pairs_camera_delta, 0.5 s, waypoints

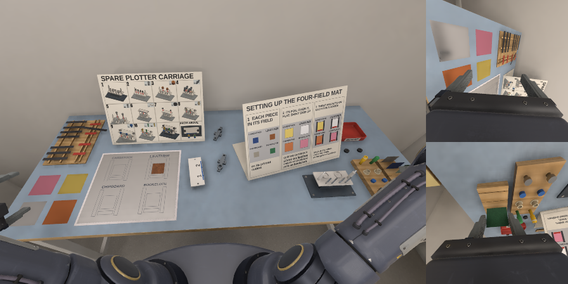R 718 97 675, -3 13 99, -100 3 -3, 50. L -591 155 567, -5 -26 96, -3 -97 -26, 110. Base. Head -3 50. Camera 664, 0 -64 -77

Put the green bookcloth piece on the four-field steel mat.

R: position x=-87 y=-28 z=-71 rotation rx=-7.9 ry=+0.5 rz=+11.5 grip=-2 | L: position x=+0 y=+0 z=+0 rotation rx=+0.0 ry=+0.0 rz=+0.0 | base forward=+0 left=+0 turn_left=+0.0
